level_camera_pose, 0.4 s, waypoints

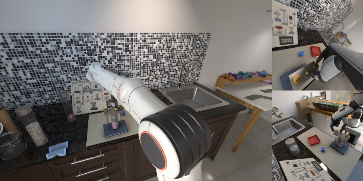R -103 422 599, 0 100 -1, 63 1 78, 22, tips 21 36 176, 21 97 178, 9 61 105, -14 57 94, -30 56 84. Camera 618, 0 46 89, 100 0 0
R474605400500600499563501578022t500500500i500500500m500500500r500500500l500500500

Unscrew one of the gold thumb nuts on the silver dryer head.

R475605400500600500563500578019t500503500i500495500r500500499l501500499
